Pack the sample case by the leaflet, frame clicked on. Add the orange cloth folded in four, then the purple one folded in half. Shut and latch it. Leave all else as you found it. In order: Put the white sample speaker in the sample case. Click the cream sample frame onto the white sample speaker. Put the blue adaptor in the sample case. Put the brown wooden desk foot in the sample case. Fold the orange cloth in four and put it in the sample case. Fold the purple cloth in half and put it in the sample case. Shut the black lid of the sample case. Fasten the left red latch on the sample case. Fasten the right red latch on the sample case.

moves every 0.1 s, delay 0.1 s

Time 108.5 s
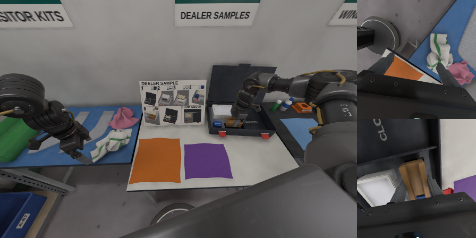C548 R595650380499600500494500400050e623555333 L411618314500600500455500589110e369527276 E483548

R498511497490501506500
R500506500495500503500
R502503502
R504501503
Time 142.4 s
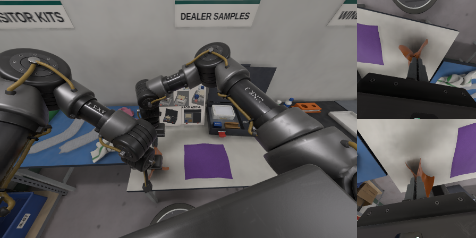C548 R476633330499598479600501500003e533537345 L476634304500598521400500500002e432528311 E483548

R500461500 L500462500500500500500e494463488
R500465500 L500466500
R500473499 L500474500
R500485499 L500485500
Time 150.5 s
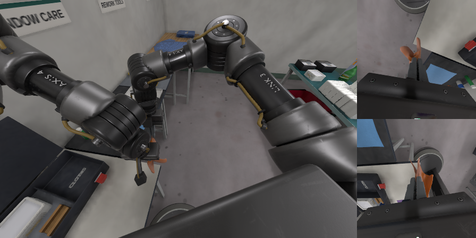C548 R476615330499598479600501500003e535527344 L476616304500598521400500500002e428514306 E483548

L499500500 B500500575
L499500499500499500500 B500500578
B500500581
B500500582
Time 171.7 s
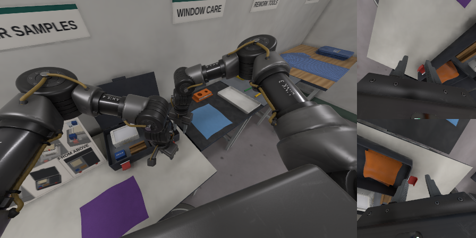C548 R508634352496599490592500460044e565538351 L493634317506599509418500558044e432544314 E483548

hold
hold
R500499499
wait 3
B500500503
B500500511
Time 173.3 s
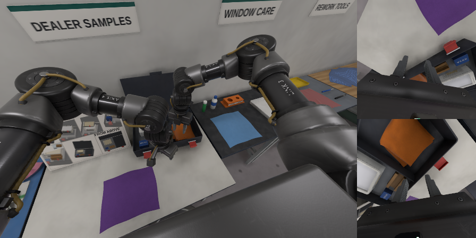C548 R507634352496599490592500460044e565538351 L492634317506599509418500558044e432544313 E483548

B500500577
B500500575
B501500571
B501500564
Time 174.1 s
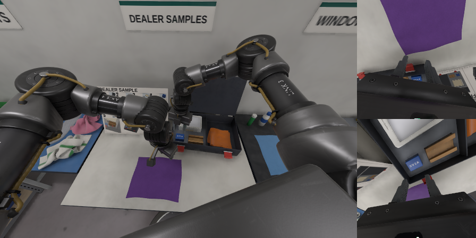C548 R507634352496599490592500460044e565538351 L492634317506599509418500558044e432544314 E483548

B499500510
R502500500 L502500500 B494500510
B484500524
R500499498 L500499498 B473499542
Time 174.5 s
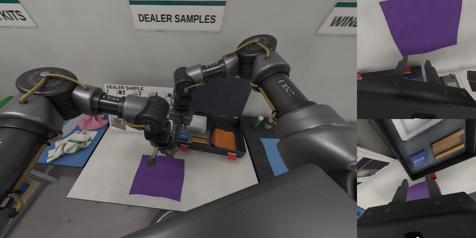C548 R508635351496599490592500460044e565538349 L492635316506600508418500558044e432544312 E483548

R497497496 B465498556
L497498495 B461498561
R498499498 L498499498 B462498559
B467498552
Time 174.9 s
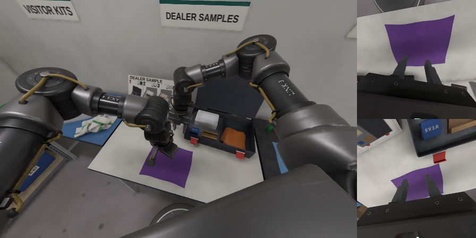C548 R508634352496599490592500460044e566538352 L493634317506599509418500558044e433544315 E483548

R503502502 B476499538
B487500517
L501501502
R502501503
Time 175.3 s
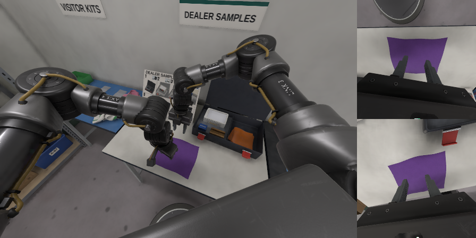C548 R507634352496599490592500460044e565538352 L492634317506599509418500558044e432544314 E483548

hold
hold
hold
R499514498 L499514498
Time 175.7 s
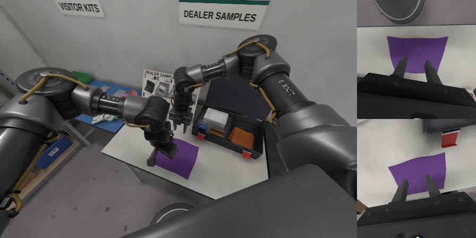C548 R508634352496599490592500460044e565538351 L492634317506599509418500558044e432544314 E483548

R498530499 L498530499
R497541500 L497540500
R496542500 L497542501
R497539499501500500500 L498539499
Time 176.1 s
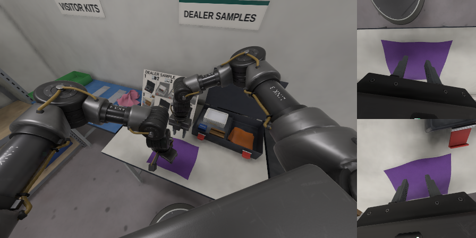C548 R507650351496599490592500460044e562549351 L491650316506600508418500558044e432557313 E483548

R498531498 L498531498
R499517498 L499517498
R500505500 L499506499
Le500498500
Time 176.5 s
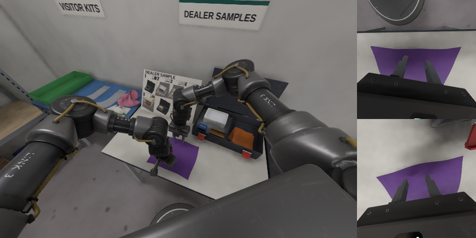C548 R506658351496599491592500460044e560556352 L491659316506599508418500558044e432564313 E483548

hold
hold
hold
R500507500 L500506500
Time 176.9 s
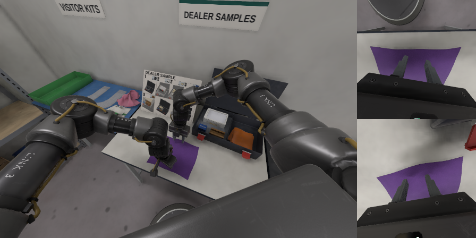C548 R506659351496599491592500460044e560556352 L491659316506599509418500558044e432564313 E483548

R500513500 L500512500
R500514499 L500513500
R500511500 L500511500
R500509500 L500509500
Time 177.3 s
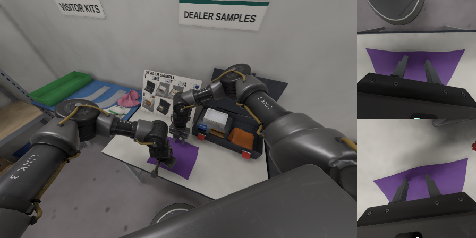C548 R506664351496599491592500460044e559560351 L491664316506599508418500558044e433568312 E483548

R500507500 L500507500
L500505500
R500501500
R500501500500499500490 L500502500500499500490
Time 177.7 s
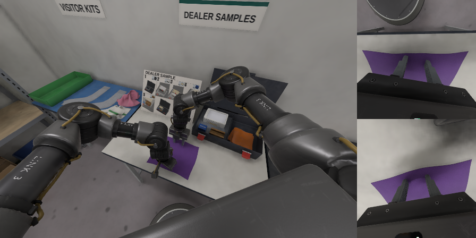C548 R506666351496599491592500460044e559562352 L491666316506599509418500558044e433569313 E483548

R500501500500499500490 L500502500500499500490
R500501500500500500490 L500502500500500500490
R500501500500500500490
R500501500500500500490 L500502500500500500490
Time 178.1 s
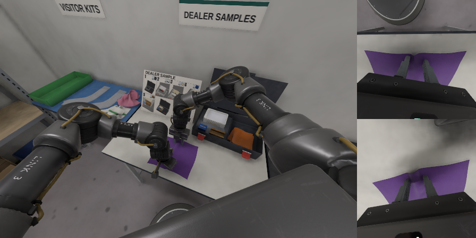C548 R506666351496600491592500461035e559562351 L491666316506599509418500557034e433569313 E483548

R500501500500500500490 L500502500500500500490
R500501500499500500490 L500502500500500500490
R500501500499500500490 L499502500500500500490
R500501500500501500493 L499502500500500500490
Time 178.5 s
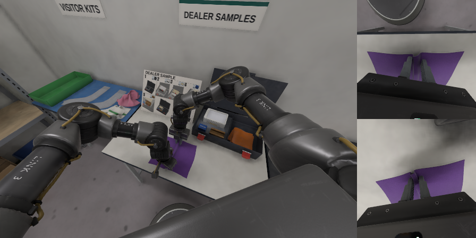C548 R506666351496599490592500461015e559562351 L491666316506599509418500557015e432569312 E483548

R500501500500501500493 L499502499500500500493
R500501501500500500495 L500502499500500500493
R500501501500500500495 L500502499500500500495
R500501501500500500495
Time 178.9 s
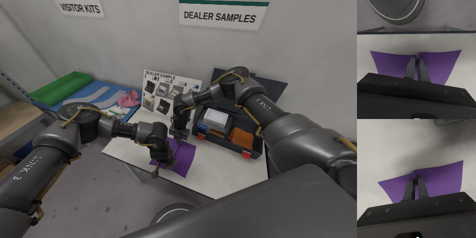C548 R506666351496599490592500461009e559562351 L491666316506599509418500557003e432569312 E483548

L499502500
hold
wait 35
R500496501e498493501 L499496500
R500485501 L499486500e500486503
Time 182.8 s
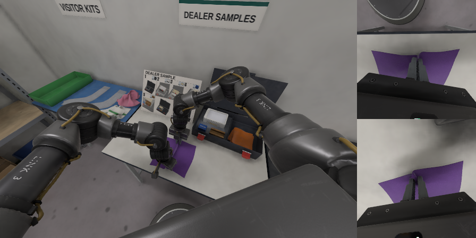C548 R506666351496599490592500461009e559560352 L491666316506599509418500557003e432569313 E483548

R498474501 L498475500
R497468501 L497468501
R495465501 L494465501
R491462503 L491463503
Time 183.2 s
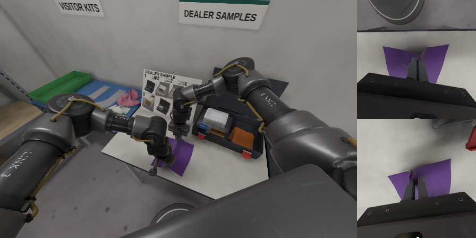C548 R505654352495599491592501461009e560551352 L490654317506599509418500557003e430558314 E483548

R490461504500500499500 L490461504
R490460504 L490460504
R490460503 L490460504e489464496
R490460503e495473496 L490461503e490462495
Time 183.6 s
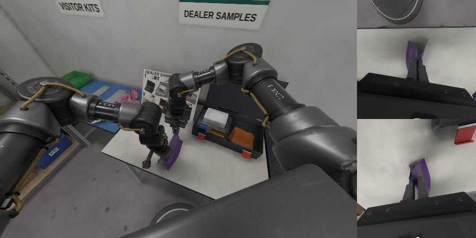C548 R501636353496600491592500461009e558539351 L486637318507599509418500557003e425544312 E483548

R491463503e494473495 L491463503e493459493
R491467504e494475495 L492467503e494462492
R494477503 L494476502
R497488501 L497488501
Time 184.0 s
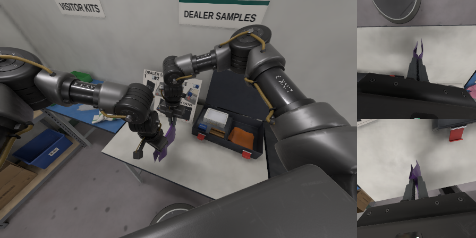C548 R497622355496600491592500461009e556530349 L482622320506599509418500557003e421530310 E483548

hold
hold
hold
R500500500
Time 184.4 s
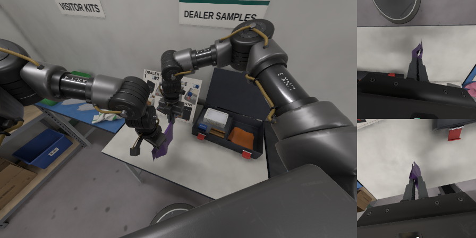C548 R497620355496599491592500461009e556529349 L482620320506599509418500557003e421529309 E483548

L500500500
hold
hold
hold
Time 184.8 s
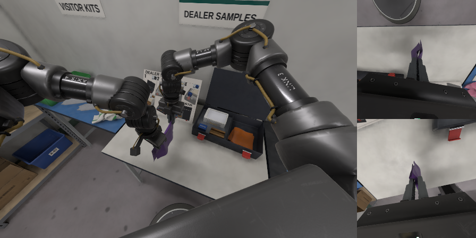C548 R497620355496599491592500461009e556529349 L482620320506599509418500557003e421529309 E483548

hold
hold
hold
hold
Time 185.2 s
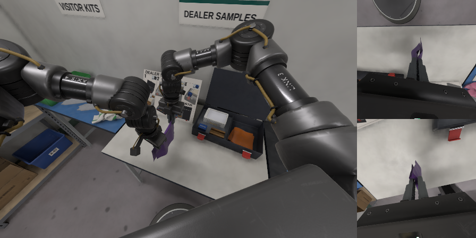C548 R497620355496599491592500461009e556529349 L482620320506599509418500557003e421529309 E483548

hold
hold
hold
hold
B501500495
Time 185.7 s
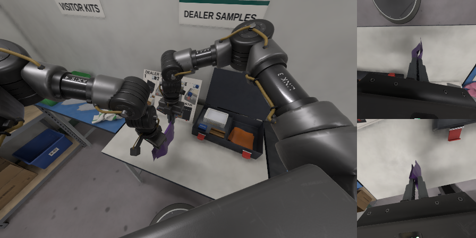C548 R497620355496599491592500461009e556529349 L482620320506599509418500557003e421529309 E483548

B502500485
B505500471
R502500501 B507500458
L502500501 B509500445
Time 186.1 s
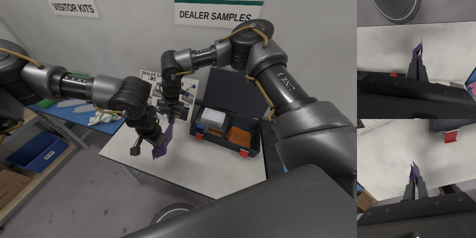C548 R497620355496600491592500461009e558529349 L482620320506599509418500557003e423529312 E483548

B511499435
R502500500 L502500500 B513499429
B513499425
B513499423
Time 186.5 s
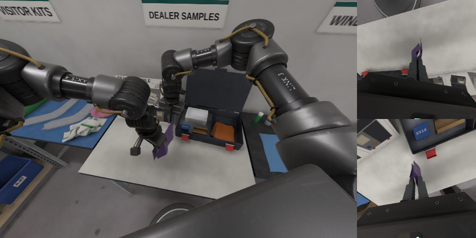C548 R497620355496599491592500461009e560529348 L482620320506599509418500557003e424529312 E483548

B513499423
B513499426
B512499432
B511499440
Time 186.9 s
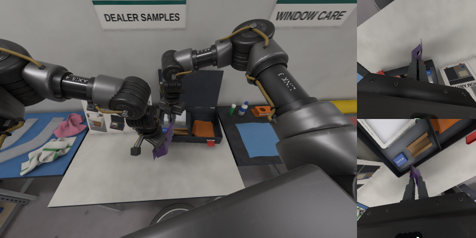C548 R497620355496599491592500461009e559529348 L482620320506599509418500557003e423529312 E483548

B509500452
B507500464
B504500478
R498499499 B502500490
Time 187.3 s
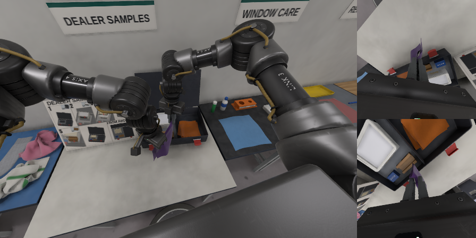C548 R497620355496599491592500461009e557529348 L482620320506599509418500557003e422529310 E483548

L498500498 B501500491
R498500499 B502500479
R500500500 L500500500 B503500463
B504500449
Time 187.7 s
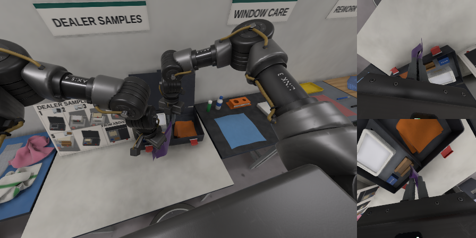C548 R497620355497600491592500461009e559529349 L482620320507599509418500557003e423529312 E483548

R504500501 B505500438
R503500500 B506499431
L501499499 B506499427
B506499428
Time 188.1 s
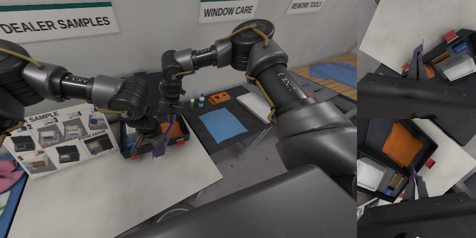C548 R497620355496599491592500461009e559529348 L482620320506599509418500557003e424529312 E483548

B506500431
L500500500 B506500438
B505500447
B504500461
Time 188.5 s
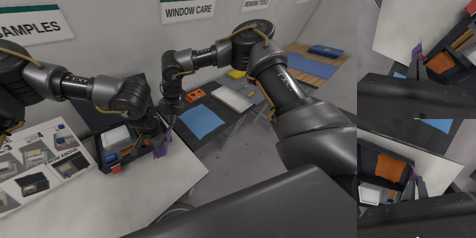C548 R497620355496599491592500461009e558529348 L482620320506599509418500557003e423529311 E483548

B502500476
R498499499 L498500498
R497499499 L497500498
hold
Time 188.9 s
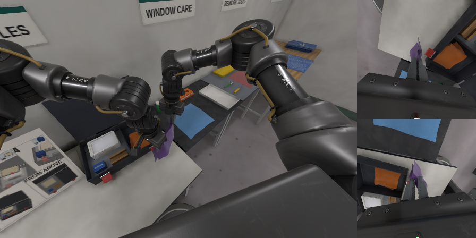C548 R497620355496599491592500461009e555529349 L482620320506599509418500557003e421529309 E483548

hold
hold
hold
hold
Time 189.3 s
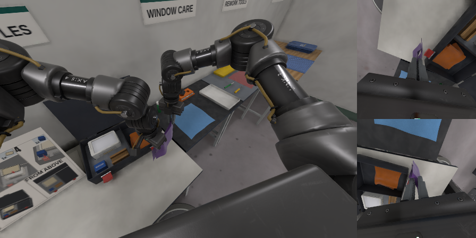C548 R497620355496599491592500461009e556529349 L482620320506599509418500557003e421529309 E483548

hold
hold
hold
hold
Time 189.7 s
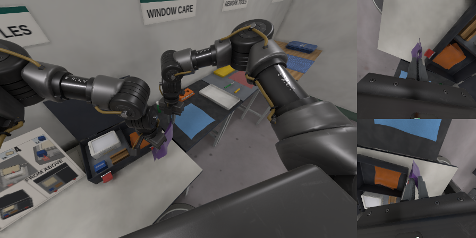C548 R497620355496599491592500461009e556529349 L482620320506599509418500557003e421529309 E483548

hold
hold
hold
hold
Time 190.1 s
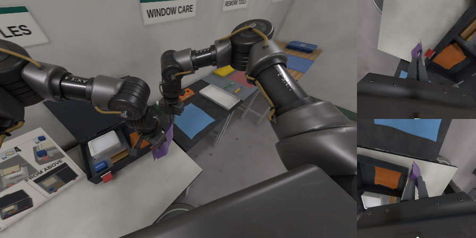C548 R497620355496599491592500461009e556529349 L482620320506599509418500557003e421529309 E483548

hold
hold
hold
hold
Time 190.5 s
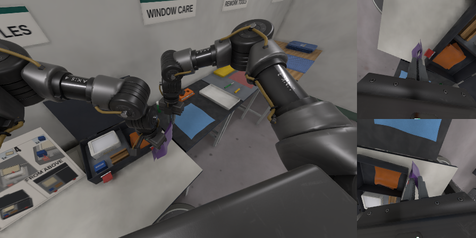C548 R497620355496599491592500461009e556529349 L482620320506599509418500557003e421529309 E483548

hold
hold
hold
hold
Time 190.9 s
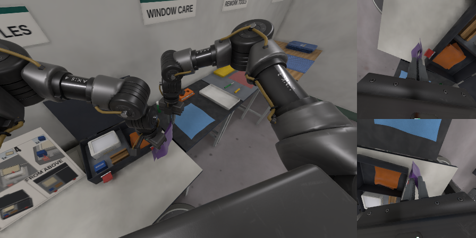C548 R497620355496599491592500461009e556529349 L482620320506599509418500557003e421529309 E483548

hold
R500499501500507501500 L492498507501507502500
R500497502500514502500 L483496515502515503500
R500496503499520502500 L477495522503520505500
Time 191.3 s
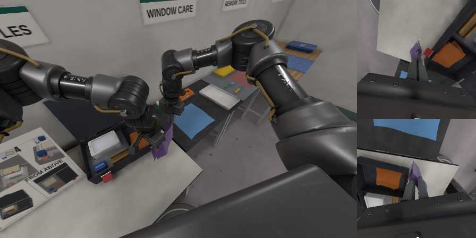C548 R497620355494599491588501452009e558530349 L478620323505599510425497566003e419528309 E483548

R499496503499523502500 L474494525503523506500
R498497502499524503500 L473494527503525506500
R498497502499524503500 L474494527503525506500
R497496501499524503500 L475495529504525506500e492489494
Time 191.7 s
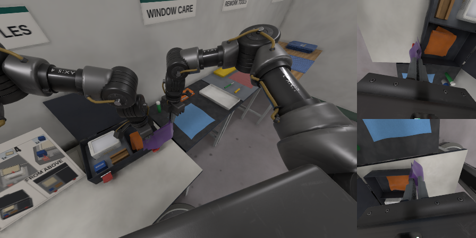C548 R496618356487599493565503424009e563533350 L467617334501599513453489588003e414525306 E483548

R495495501500524503500 L477495530504525506500
R493497500500524503500 L479495531504525506500
R491498499499525503500e503503501 L480495531504525506500
R490498498499525503500e499501500 L481497532504525506500
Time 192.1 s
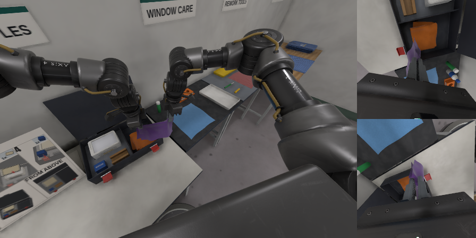C548 R493617357481598498533505406009e565534350 L458615348498598519489481598003e412522305 E483548

R488498498499524503500 L483498532504525506500
R486499498499524503500 L486497532504525506500
R485499498500524503500 L488497533504525506500
R483500498500524503500 L489498533504525506500
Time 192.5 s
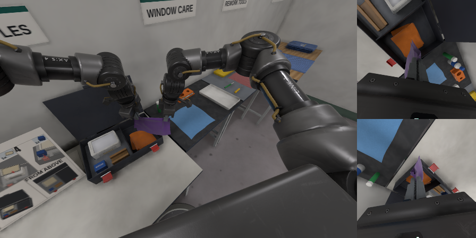C548 R488616356478597505498505400003e562536351 L452614362498597524527477594003e414521305 E483548

R481500498499525503500 L490499533504526506500
R479501499499525503500 L492499531504526506500e509500503
R478501500500524503500 L494500529504525506500e511499503
R477501500500524503500 L496500528504525506500e509505504
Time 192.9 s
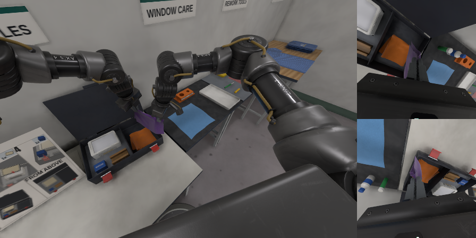C548 R479617356477596513462503408003e554538350 L448614375500595530562477575003e418522306 E483548

R476501500499524503500 L497500528504524506500e506512505
R479502501499521502500 L498500524503521505500e505513505
R484501501500516502500 L498500519503516504500
R492500500500509501500 L499500510502509502500
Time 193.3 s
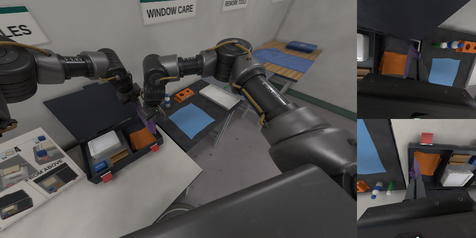C548 R470617356478596519435500424003e544539348 L447614385503594533583479552003e421527308 E483548

hold
R501500499 L500499500
hold
hold
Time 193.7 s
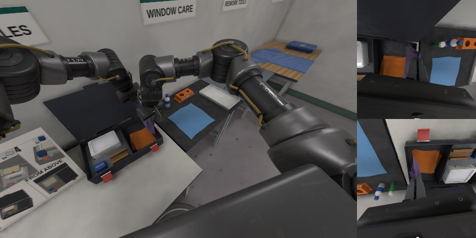C548 R469617356478596519433500426003e543540348 L447614386503594534585479549003e421527309 E483548

hold
hold
hold
hold
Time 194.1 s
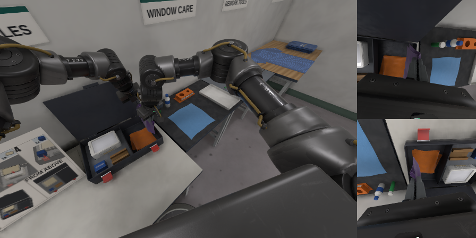C548 R469617356478596519433500426003e543540348 L447614386503594534585479549003e421527309 E483548

hold
hold
hold
hold
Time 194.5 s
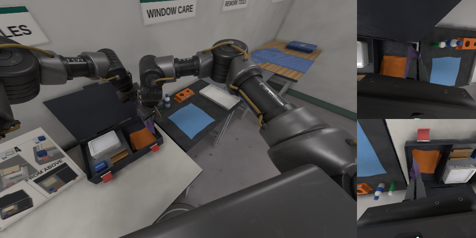C548 R469617356478596519433500426003e543540348 L447614386503594534585479549003e421527309 E483548

R504511500 L502511501
R506523500 L505523501
R507531501500499500500 L506530502e501527506
R507531501 L505531502
